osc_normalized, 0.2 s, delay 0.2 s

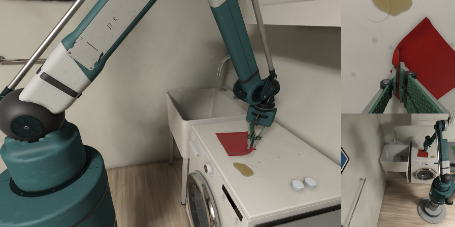R 183 -826 877, 0 -1 -100, 79 61 0, 4. Camera -434 -251 1431, 86 -20 -46, -22 -98 1

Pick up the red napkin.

[-0.076, 0.154, 0.009, -0.010, 0.003, -0.193, 0.92]
